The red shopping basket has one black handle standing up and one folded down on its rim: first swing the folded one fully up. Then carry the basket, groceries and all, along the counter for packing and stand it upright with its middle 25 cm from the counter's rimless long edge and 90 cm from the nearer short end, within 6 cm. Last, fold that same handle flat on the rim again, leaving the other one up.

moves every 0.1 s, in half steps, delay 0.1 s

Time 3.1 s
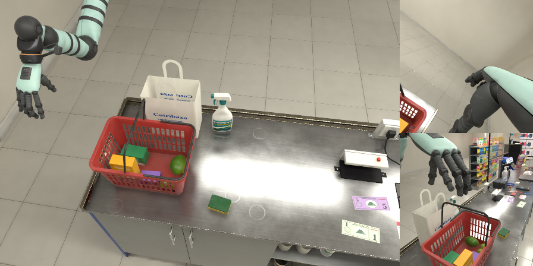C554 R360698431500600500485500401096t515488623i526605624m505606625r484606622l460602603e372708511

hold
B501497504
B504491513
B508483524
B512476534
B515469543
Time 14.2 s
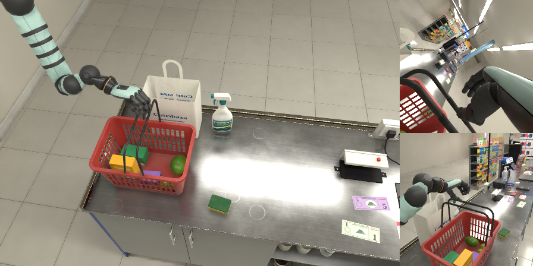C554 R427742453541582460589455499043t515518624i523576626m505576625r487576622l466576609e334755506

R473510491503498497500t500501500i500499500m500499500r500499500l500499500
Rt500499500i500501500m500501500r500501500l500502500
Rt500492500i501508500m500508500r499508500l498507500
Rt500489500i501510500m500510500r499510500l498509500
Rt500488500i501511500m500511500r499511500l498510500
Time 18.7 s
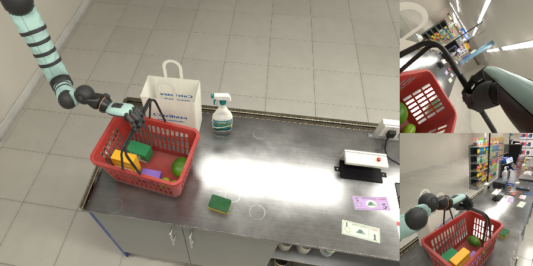C554 R424755447542582461589454500000t518556618i522564623m505550625r488559621l469560610e329757511

R498430501r500496499
R501414502
R510410498500498500500r500497499
R523418498
R542432497503494501500
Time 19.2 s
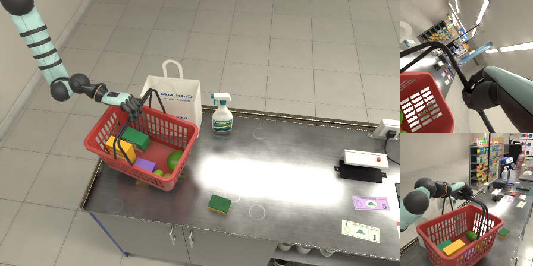C554 R425737447543581461589454501000t519556618i522565623m505550625r488556621l469560610e337750497

R562452495503486501500
R572472493502484499500
R571484496500482500500r500499500
R569488496500482500500
R568488493502482499500
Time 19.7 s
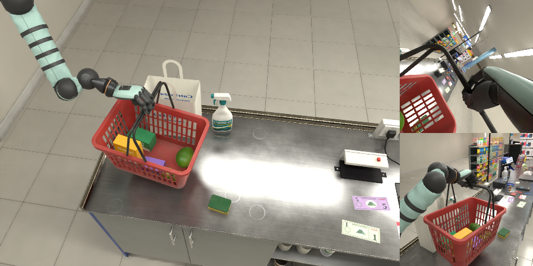C554 R444730446548582468588454513000t519556618i522565623m505550625r488556621l469560610e349741487

R559488496502484499500r500500499
R540488497499488498500
R523490499
R508490499500498500500r500497499
hold
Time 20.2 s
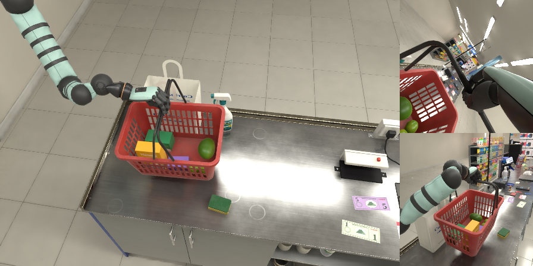C554 R454730446551582473586454522000t518556618i522565623m505550625r488557621l469560610e354737484

hold
B501502500
B506505500
B513510500
B520515500
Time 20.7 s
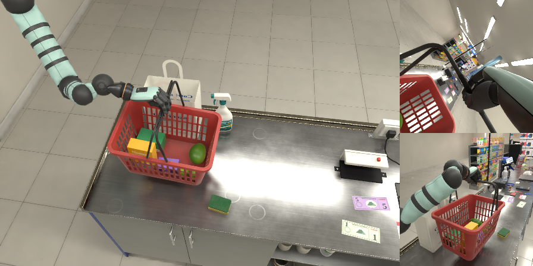C554 R457730445551582473586454522000t518557618i522565623m505550625r488555620l469560610e358737483

Rt502520487r500499500 B526520500
B532525500
B537529500
Rr500501500 B541532500
B545535499
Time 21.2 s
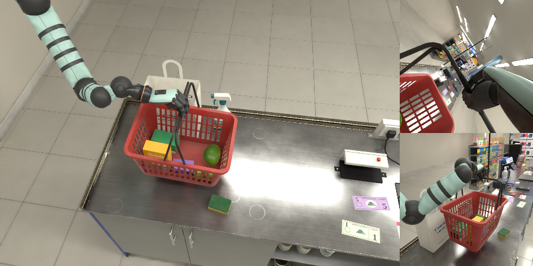C554 R477730441551582473586454522000t519556618i522565623m505550625r488556621l469560610e380737479

B549538499
Rr500498499 B552540500
R499490498501500502500 B553541500
B554542500
B554542500
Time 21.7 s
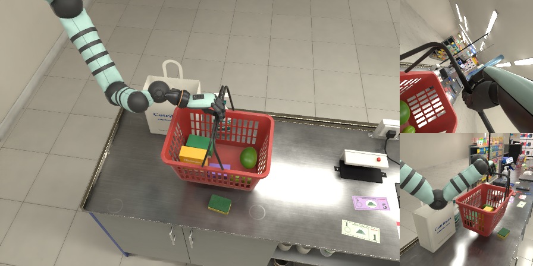C554 R512730434551582473586454521000t519556618i522565623m505550625r488556620l469560610e416737472

B554542500
B552540500
B550538500
B547536500
B543534499
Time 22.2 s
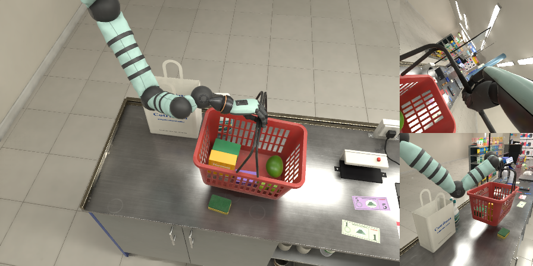C554 R551730426550582473586454521000t519556618i522565623m505550625r488555620l469560610e451737464

B538530499
B533525500
Rt501521486 B528521500
B522517500
B515512500
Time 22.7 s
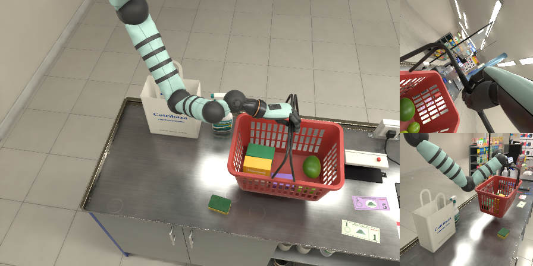C554 R571730421551582472586454521000t519556618i522565623m505550625r488555620l469560610e473737460

B508507500
hold
hold
hold
hold
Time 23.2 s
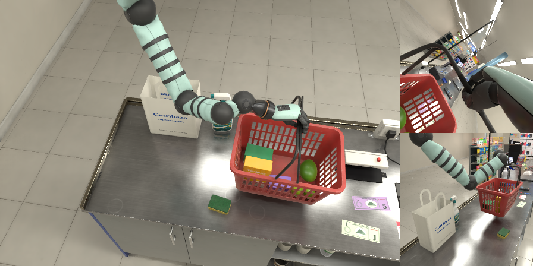C554 R575730421550582472586454521000t519556618i522565623m505550625r488555620l469560610e475736459

R500490500
R500496500e501502497
R500508500e503516497
R500524500e502530495
R500536500e501540497
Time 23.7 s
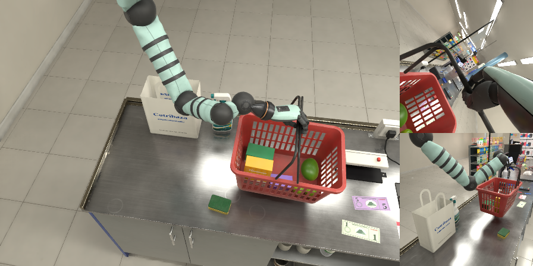C554 R575733421550582473586454521000t519556618i522565623m505550625r488555620l469560610e475741460

R500544500e498544501
R500538500e500540500
R500528500e503534497
R502522499e504532494
R502528499e504534494
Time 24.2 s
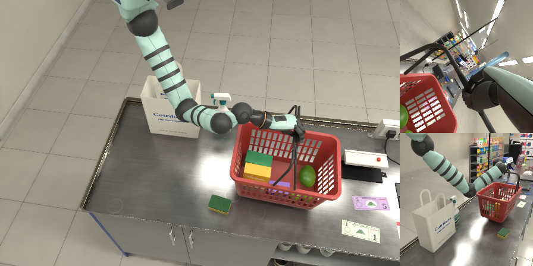C554 R575747421550582472586454521000t519556618i522565623m505550625r488555620l469560610e474753460

R502528499e504536494
R502530499e502538495
R500528500e502536495
R500518500e505530491
Rt501520487i499492498e504518494
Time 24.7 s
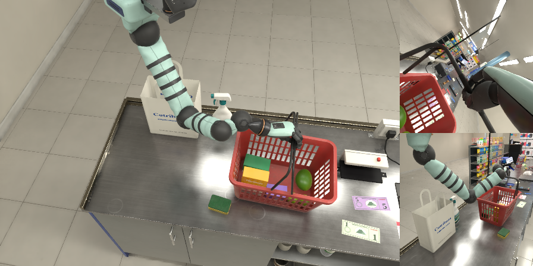C554 R575756421551582472586454521000t519557618i522566623m505550625r488555620l469560610e475763460

hold
hold
R500494500
hold
R502502499t501517490i500493498m500491495
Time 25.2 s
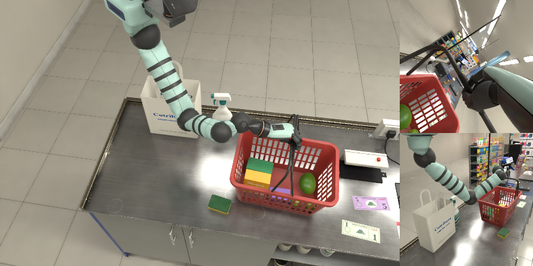C554 R575757421551582472586454521000t519557618i522566624m505550625r489555620l469560610e475764459

Rt500506496i500497499m500496498
R502502499t500499500i500501500m500501500
Rr500501500l500501500
Rt500499500i500501500m500501500r500502500l500502500
Ri500501500m500501500
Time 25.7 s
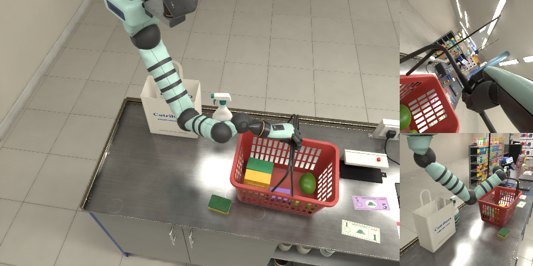C554 R575757421551582472586454521000t520554619i522567624m505551625r488556620l469561610e475764460

Rt499498500i500503500m500503500r500503500l499503500
Rt498488503i501507501m500508500r499507501l499506500
Rt496474505i501512502m500513500r499511501l499507500
Rt496472504i501514501m500516500r499511501l498508500
Rt497480502m500513500r499509501l499506500
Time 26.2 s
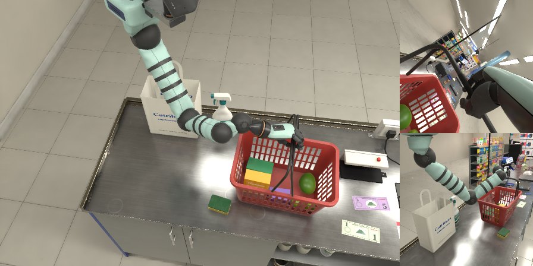C554 R575757420550582473586454521025t516532623i523579625m505564625r487567621l467569610e475764459

Rt499491501i500504500
R498498501t500496501
R493488503i500498500r500501500
R487476510
R483462522498504501500i500497500
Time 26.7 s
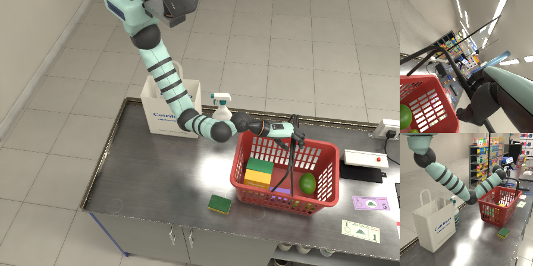C554 R573754421550582473586454521040t515522624i524582625m505572625r487572622l467573610e475763459

R487452537499506503500t500501500i500499500m500499500r500499500
R503454551499508503500t500503500i500496500m500497500r500497500l501497500
R520460557498510501500i499493500
R527470564498512501500i499490500
R529476564499512503500t500503500i500499500
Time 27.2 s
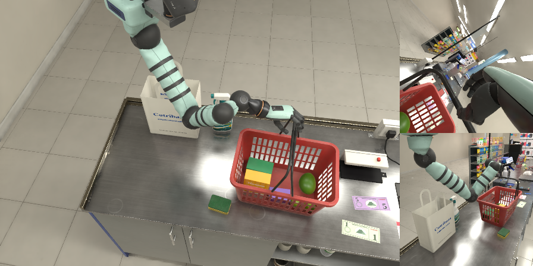C554 R575743435547582467588455514032t515524624i523574625m505569625r487569622l467570610e482761462

R527490558500508504500t501515497i500495499m500496499
R522502545500506504500t499500500i500498500m500500501
R510504526t500496500i500496500m500501500
Ri500498500
Ri500498500m500501500
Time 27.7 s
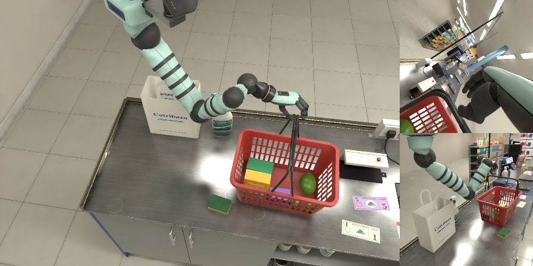C554 R579742445543583464590458510029t515526624i523570625m505569625r487569622l467570610e488761468

hold
R503500501
R517500504507508502500
R532502511515518500500
R538500515519520499500
R534502515519520499500
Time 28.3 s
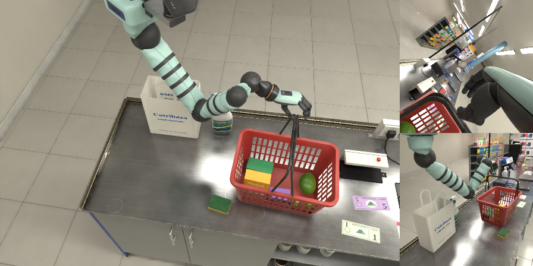C554 R584743447540586468591458499030t515525624i522569625m505569625r487569622l467570610e491761472

R523504508512514497500
R506512504504506499500
R497514499
R500518500
R502514499
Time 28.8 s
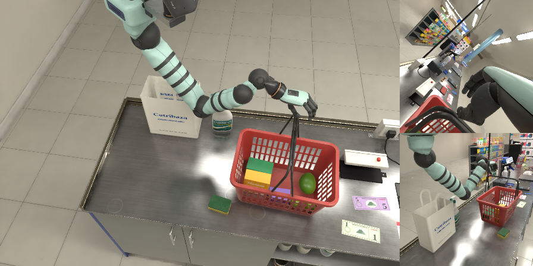C554 R588745448538588471590458489028t515526624i522569625m505569625r487569622l467570610e489766479

R501508497t500498501
R510502494t500496502
R524500490t500495502
R542496488
R558496484t500499500
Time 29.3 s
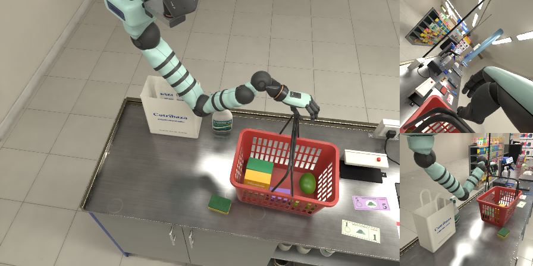C554 R593746447538588471590458489030t515524625i522569625m505569625r487569622l467570610e492765481

R560500483t500501499
R554504483
R537504490
R519500495
R506494498
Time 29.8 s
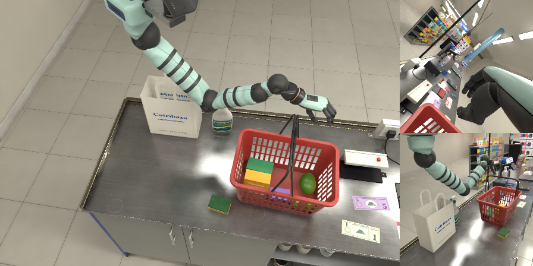C554 R606747443538588471590458489029t515525624i522569625m505569625r487569622l467570610e498759482

R500486500
R494490502
R484502504
R480520504
R481536501m500499500l500498499
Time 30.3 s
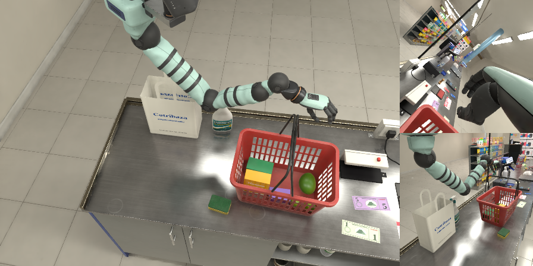C554 R604746443538588471590457489029t515525624i522569625m505569625r487569622l467570610e497761482

R487534499t500503500i500497500m500496500r500496500l501495499
R497520497t500504500i500496500m500495500r500495500l501496500
R503506497i500496500
R502502499t499500500i500501500m500499500
Rt500504499i500498499m500498499
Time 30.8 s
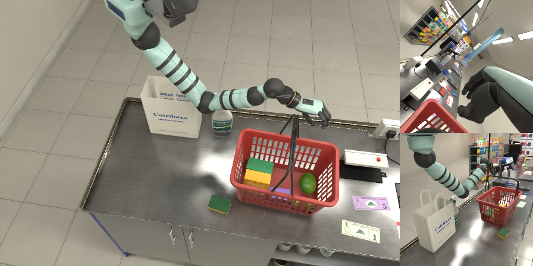C554 R602752443538588471590457489022t515528624i522565625m505564625r488564621l468565610e494764483

Rt500501500i500499500m500498500r500498500l501497500
Rt500503500i499495500m500495500r500495500l501494500
Rt500502501i499493501l501494500
Rt500503500i500496500m500495500r500495500
Rt500504500i500496500
Rt500504500
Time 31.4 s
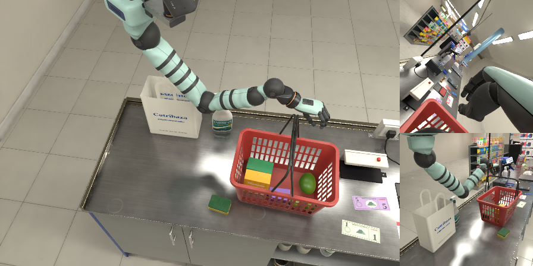C554 R602752443538588471590457489012t515532624i522559625m505558625r488558622l469559610e494764483

Rt500504500
Ri500498500m500499500
Rt500499500i500499500
Rt500500501i500501500m500501500
Rt500501500i500501500m500501500
hold
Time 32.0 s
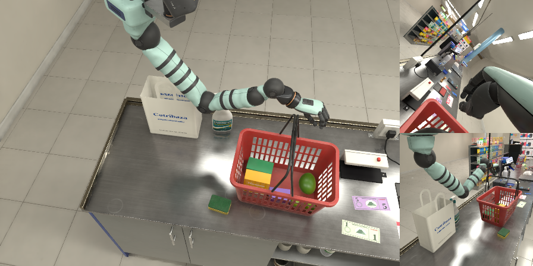C554 R602752443538588471590457489006t515536625i521558625m505557625r488557622l470559610e494764483

hold
R493464503t500497500i500502500m500502500r500503500l500502500
R480432508t500493500i501506500m500506500r499506500l499506500
R462448513t500491500i501509500m500509500r499509500l498509500
R445488519t500490500i501509500m500509500r499509500l498509500
R443504520
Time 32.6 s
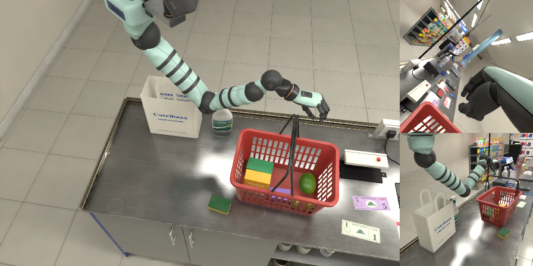C554 R596742445538588470590457489020t515530624i522565625m505565625r488565621l468566610e493763480

R455504516
R476510510t500499500
R493518503
R503520501
R506518500
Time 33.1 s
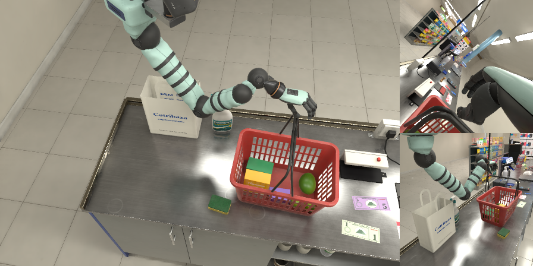C554 R588745448538588471590457489028t515526624i522569625m505569625r487569622l467570610e489766479

R504514500
R504512499501500502500
R515508494t502494502
R531506490t502492502
R548506485t502491502
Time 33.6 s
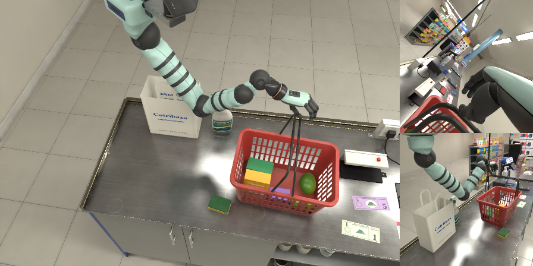C554 R591745447538588471590458489023t514531623i522569625m505569625r487569622l467570610e491765480

R558508484t503489502
R558512484t503489502
R550514485t503489502
R531514492t502489502
R512510497t502489502
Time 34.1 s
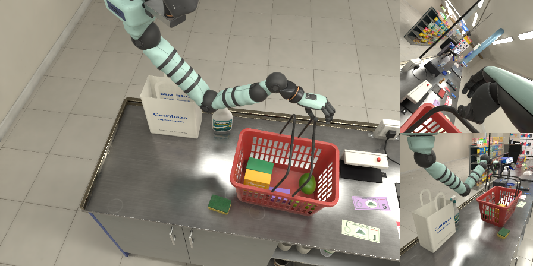C554 R606746443538588471590458489027t516527624i522569625m505569625r487569622l467570610e499759481

R502502499t501489502
R498496501
R491500504
R481512505t500493500
R478532504t500495500
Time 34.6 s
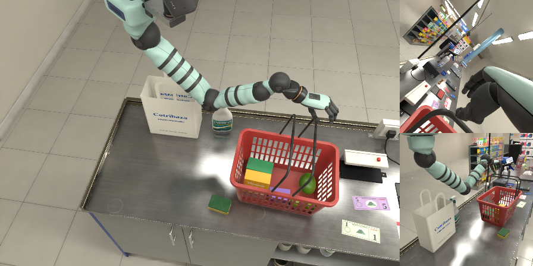C554 R605744443538588471590457489032t516522625i522569625m505569625r487569622l467570610e498760481

R479548502t499500500i500499500m500498500r500499500l500498500
R485548500t499500501i500495500m500495500r500495500l501495500
R493540498t500496503i499494500m500494500r501494500l501494500
Rt500490504i499492500m500495500r501492500l501494500
R496522500t500488505m500495500r500495500l501494500
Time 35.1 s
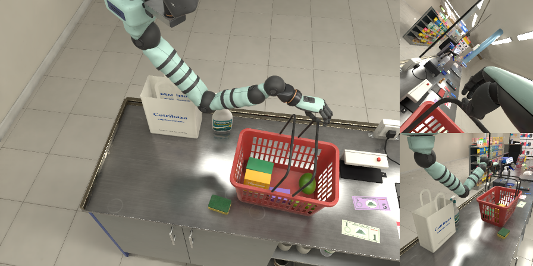C554 R603749443539587470589457489000t515547619i522563625m505563625r488563622l468564610e495763482

Rt500488506i500495500m500495500r500495500l501495500
Rt500488506i500497500m500495500r500497500
Rt500486506i500499500m500499500
Rt500489504i500496499m500498499r500499500
Rt500493503i499493498m500497499
Rt499485506i500498500m500499500
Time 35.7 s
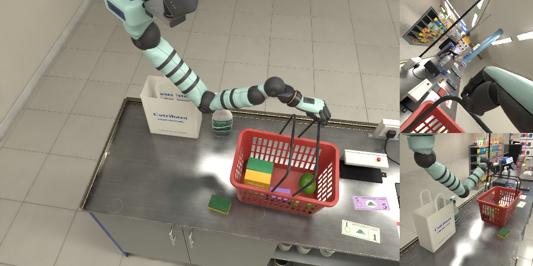C554 R603750443539587471589457489000t516550619i521559626m505558625r488558622l469559610e494763482

R496516501t500482506
Rt500479507
Rt500476507i500498499
Rt500473507
R496516501t500469507i500500499m500502500r500502500l500501500
R496504501t500463507i500504500m500505500r500505500l499505500
